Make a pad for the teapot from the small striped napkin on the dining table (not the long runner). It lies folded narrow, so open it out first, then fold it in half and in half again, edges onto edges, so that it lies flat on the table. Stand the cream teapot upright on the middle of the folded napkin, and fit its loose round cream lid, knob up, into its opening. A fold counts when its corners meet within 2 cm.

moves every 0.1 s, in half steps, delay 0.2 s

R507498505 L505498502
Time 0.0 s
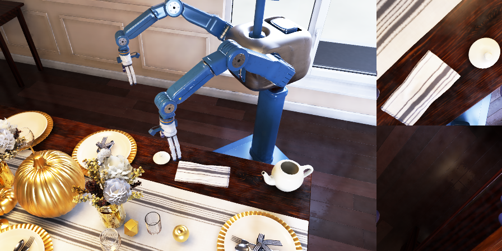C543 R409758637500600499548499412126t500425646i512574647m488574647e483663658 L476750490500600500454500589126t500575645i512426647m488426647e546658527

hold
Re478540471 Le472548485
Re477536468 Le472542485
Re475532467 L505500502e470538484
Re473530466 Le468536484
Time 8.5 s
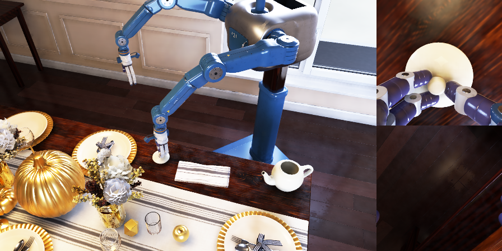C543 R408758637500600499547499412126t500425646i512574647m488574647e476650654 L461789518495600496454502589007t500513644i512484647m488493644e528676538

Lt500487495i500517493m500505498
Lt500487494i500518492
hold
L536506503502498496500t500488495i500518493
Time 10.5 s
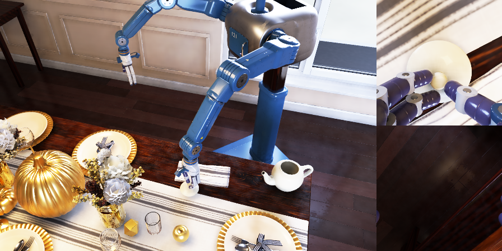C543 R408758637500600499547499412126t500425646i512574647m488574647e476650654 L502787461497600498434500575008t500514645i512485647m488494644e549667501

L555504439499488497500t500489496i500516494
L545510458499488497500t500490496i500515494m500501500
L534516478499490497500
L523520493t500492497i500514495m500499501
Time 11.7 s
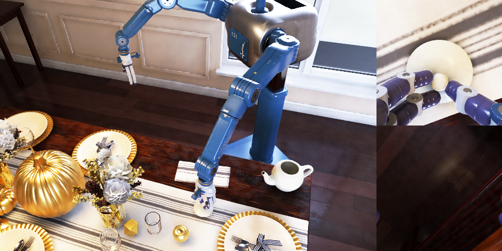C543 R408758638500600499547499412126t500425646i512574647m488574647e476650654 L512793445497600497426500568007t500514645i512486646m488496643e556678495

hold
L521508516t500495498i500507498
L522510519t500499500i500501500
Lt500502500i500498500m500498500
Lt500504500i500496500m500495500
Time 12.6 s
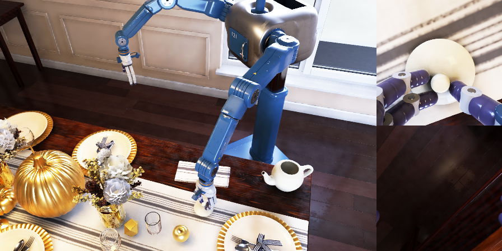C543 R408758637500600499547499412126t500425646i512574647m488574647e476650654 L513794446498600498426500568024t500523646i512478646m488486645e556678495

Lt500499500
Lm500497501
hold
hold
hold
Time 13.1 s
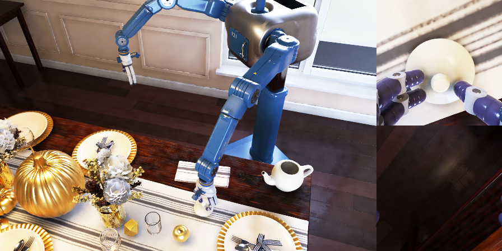C543 R408758637500600499547499412126t500425646i512574647m488574647e476650654 L513794446498600498426500568030t500524646i512477646m488477647e556678495

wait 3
L512476512501494498500t500512500i500488500m500488500
L508452517501490498500t500524500i500477500m500476500
L506454536501486498500t500533500i500466500m500466500
L508472560502480496500t500526500i500472500m500472500
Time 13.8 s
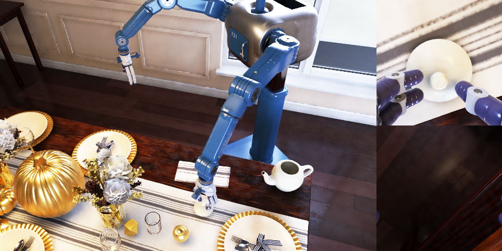C543 R408758637500600499547499412126t500425646i512574647m488574647e476650654 L512789446498600497424500565049t500534646i512468647m488468647e556673494

L502486580502474496500t500517499
L494494589501472498500m500493499
L492502593500472500500
L492502593502472501500t500501500
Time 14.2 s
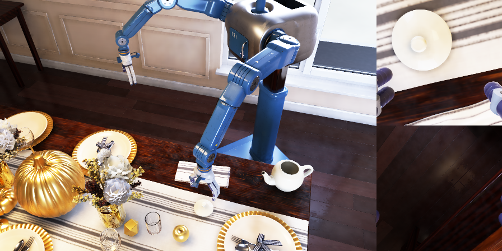C543 R408758637500600499547499412126t500425646i512574647m488574647e476650654 L511786464499600498413500549103t500561645i512440647m488441647e553662498

L491502594503470499500
L492502593503470499500
L493512584501474498500
L495520572501476498500
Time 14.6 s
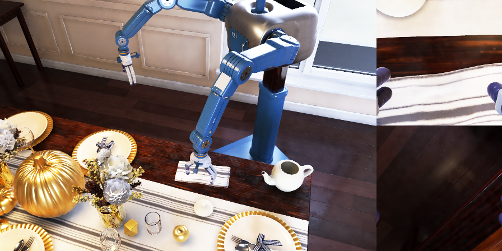C543 R408758637500600499547499412126t500425646i512574647m488574647e476650654 L508787482500600499405500532104t500561645i512440647m488440647e546656506

L498528549501482498500
L501532533500486500500
L502520514500492500500
hold
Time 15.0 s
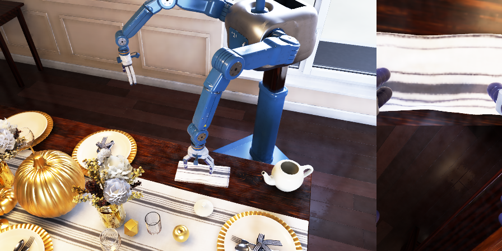C543 R408758638500600499547499412126t500425646i512574647m488574647e476650654 L506793493501600499402501518104t500561645i512440647m488440647e540660513

L504496500
hold
L504500500
L504514500
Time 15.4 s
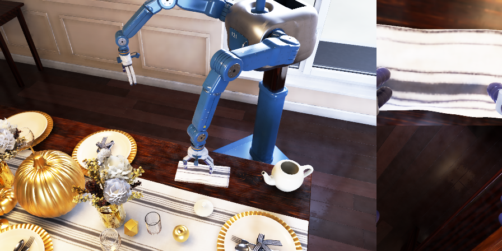C543 R408758637500600499547499412126t500425646i512574647m488574647e476650654 L507794494501600500401501517104t500561645i512440647m488440647e539660514

L504526502
L504526502
L504518502
L505508502
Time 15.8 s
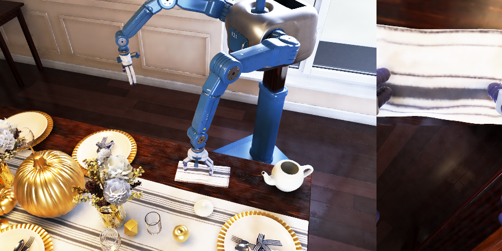C543 R408758637500600499547499412126t500425646i512574647m488574647e476650654 L506798494501600500401501517104t500561645i512440647m488440647e539665514

hold
L504502500500500500500
hold
hold
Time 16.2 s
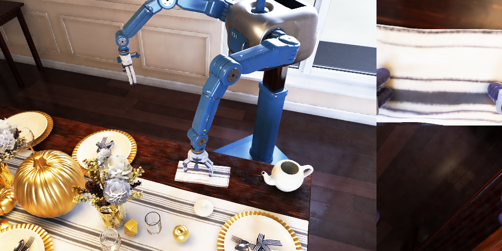C543 R408758638500600499547499412126t500425646i512574647m488574647e476650654 L507799494501600500401501517105t500561645i512440647m488440647e539666513

L488500512500508500500
L471500526500514500500
L460500535500518500500i500501500
L460500537500520500500
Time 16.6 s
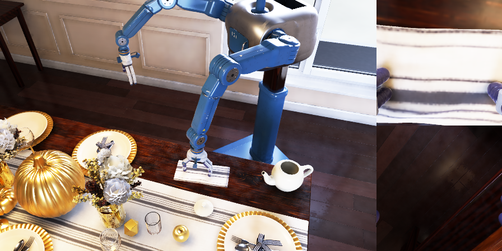C543 R408758637500600499547499412126t500425646i512574647m488574647e476650654 L502799497501600500403501523105t500561645i512439647m488440647e537666516

L460500537500522500500
L460500537500522500500
L459500539500520500500i500501500
L459500539500520500500
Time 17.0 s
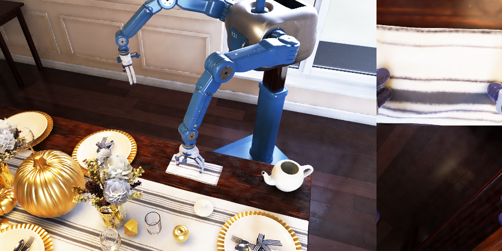C543 R408758638500600499547499412126t500425646i512574647m488574647e476650654 L493799505501600500408501538105t500561645i512440647m488440647e533669523

L459500539500522500500
L459500539500522500500
L459500539500520500500
L461500540501520498500
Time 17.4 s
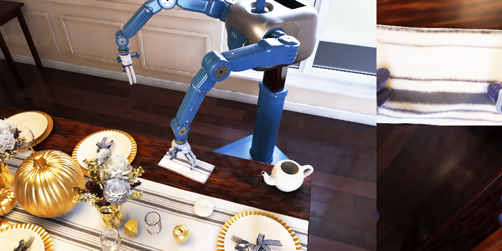C543 R408758638500600499547499412126t500425646i512574647m488574647e476650654 L484799511500600499413501550104t500561645i512440646m488440647e530672530

L465500539501520498500
L471502542501520498500
L482504536501518498500
L496504529502512496500
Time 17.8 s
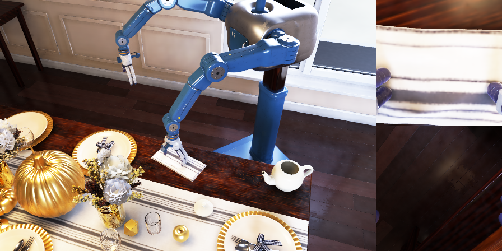C543 R408758637500600499547499412126t500425646i512574647m488574647e476650654 L475799518501600499421501562104t500561645i512440646m488440647e528677536

L509504519
hold
L522504510500502496500
hold
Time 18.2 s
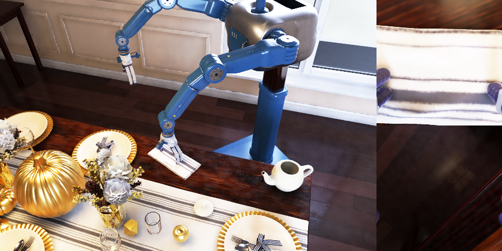C543 R408758637500600499547499412126t500425646i512574647m488574647e476650654 L471799521501600500425501566104t500561645i512440646m488440647e528680537

hold
R512498492502506501500t500505500i500494500m500494500 L524480504503506499500t500494500i500506500m500506500
R521498477502512501500t500512500i500488500m500488500 L525456498502512501500t500488500i500512500m500512500
R530500461500518500500i500489500m500489500 L529452493502518501500i500512500m500512500
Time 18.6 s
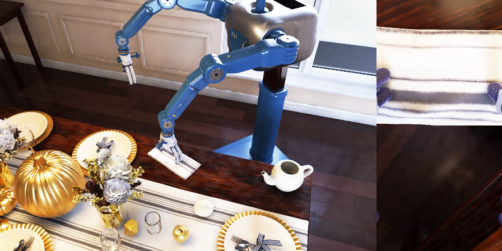C543 R409758636500600500545500411125t500428646i512570647m488570647e477650653 L472796520500600499427500568099t500558645i512443646m488443647e528677537

R539504447500524500500t500510499i500490499m500490499 L536462494503522499500t500492500i500512500m500512500
R545510432500528500500t500507500i500489500m500489500 L534474493503528499500t500495500i500512500m500512500
R550516421498530499500t500506500i500489500m500489500 L527480492502534501500t500496500i500512500m500512500
R553518414496530498500t500506500i500488500m500488500 L526484492502538501500t500494500i500512500m500512500
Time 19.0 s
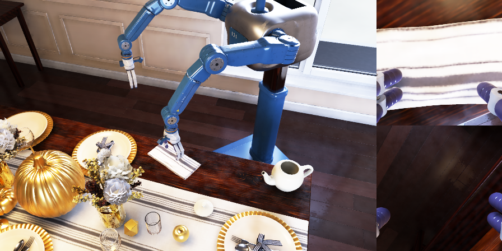C543 R417760622500600500528499404098t500440646i512556647m488556647e478647646 L478789518500600500440499580074t500548646i512458646m488457647e528666536

R553518414496530498500t500506500i500489500m500489500 L526486490500538500500t500492500i500512500m500512500
R552518416496532498500t500507500i500489500m500489500 L528488491500536500500t500491500i500512500m500512500
R553518414495532498500t500508500i500488500m500488500 L530488491502538501500t500489500i500511500m500511500
R554518417495530498500t500509500i500488500m500488500 L528488491501538503500t500488500i500505500m500505500
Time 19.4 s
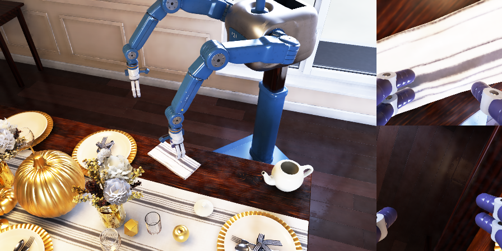C543 R427765603501600498505498400078t500448646i512543647m488543647e482647632 L483787515499600501465499594051t500539646i512472647m488471647e530661534

R556518413495530496500t500509500i500488500m500488500 L528490491499538502500t500488500i500504500m500504500
R554520412495532496500t500509500i500488500m500488500 L526492490500536500500t500498500
R552518416495530496500t500509500i500489500m500489500 L526492490502536501500t500491498i500510498m500510498
R551520420493530495500t500511500i500494500m500494500 L528492491502538501500t500497499i500502499m500502499
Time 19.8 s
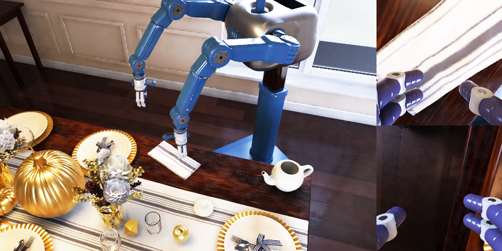C543 R436769587502600495485496401057t500457646i512531647m488531647e487649618 L487785513499600501488499599036t500529646i512476647m488476647e531657531

R548520425492530494500t500512500i500496500m500496500 L527492492500538500500t500487497i500507498m500508498
R546520431492528494500t500512500 L526494492500536500500t500499501i500496501m500496501
R542520433492526494500t500503499i500496499m500496499 L526496492499536502500
R542522433490528493500t500510497i500490497m500490497 L526498492501536503500
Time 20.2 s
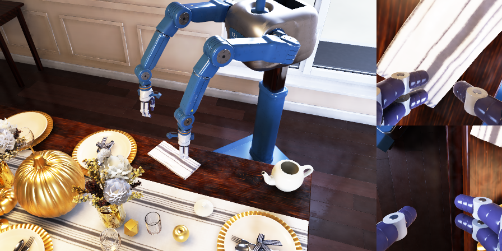C543 R445774570505600491463493407037t500470646i512524647m488524647e493655608 L492784510499600502516498599022t500520644i512482645m488482645e533654528

R544522434490528493500t500504499i500497499m500497499 L526498490502536501500
R544522434491528491500t500511498i500494499m500494499 L525498489500536500500
R544522434491528491500t500500501i500505501m500505501 L526498492499536502500
R545522437491528491500i500505501m500505501 L525500493499536502500
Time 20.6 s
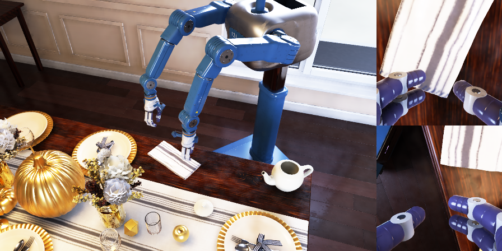C543 R454780553507598484442491419021t500479644i512518645m488518645e497661602 L498784507498600502545499589030t500524645i512477646m488477646e535652525

R546520441491526491500 L523500493501534503500
R537512455492520492500t500498501 L518498493502528501500
R526506472493512495500 L514498498500518500500
R516500488 L509498500
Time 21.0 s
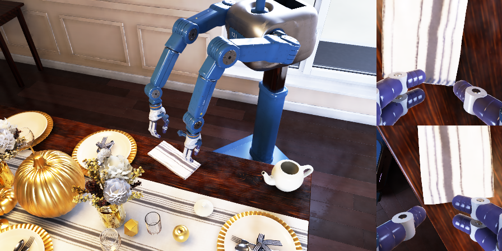C543 R461784543509597479429491430029t500477645i512523646m488523646e500669598 L501784505498600503563499578030t500524645i512477646m488477646e537651521

L504498502
L501498503500500500500
hold
hold
